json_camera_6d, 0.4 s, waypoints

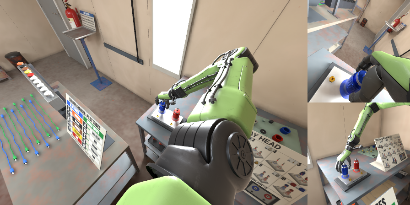R 60 21 831, -1 66 75, -79 -46 40, 57, tips 15 11 124, 24 83 126, 6 83 125, -10 40 66. Base. Head -52 50. Camera 1587, 0 -64 -77
{"arm": {"position": [0.060, 0.021, 0.831], "rotation": [-0.610, 0.596, -0.522, -0.792, -0.463, 0.397], "gripper": 0.057, "thumb": [0.015, 0.011, 0.124], "index": [0.024, 0.083, 0.126], "middle": [0.006, 0.083, 0.125], "ring": [-0.010, 0.040, 0.066]}, "base": [0.000, 0.000, 0.000], "head": [-0.909, 0.873]}

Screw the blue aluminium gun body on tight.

{"arm": {"position": [0.060, 0.020, 0.827], "rotation": [-0.306, 0.784, -0.540, -0.952, -0.238, 0.194], "gripper": 0.057, "thumb": [0.014, 0.011, 0.124], "index": [0.024, 0.083, 0.126], "middle": [0.006, 0.083, 0.125], "ring": [-0.010, 0.040, 0.066]}, "base": [0.000, 0.000, 0.000], "head": [-0.909, 0.873]}
